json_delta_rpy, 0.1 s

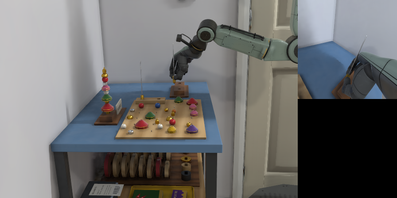R 558 -33 825, 29 18 -94, 50 -87 -1, 1, tips 22 41 128, 25 69 130, 8 53 78, -13 50 70. Base. Camera 276 1308 1155, 27 -92 -29, -96 -27 -4

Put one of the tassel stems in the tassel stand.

{"arm": {"position": {"x": -4.4, "y": -21.1, "z": 0.3}, "grip": 0.00}}
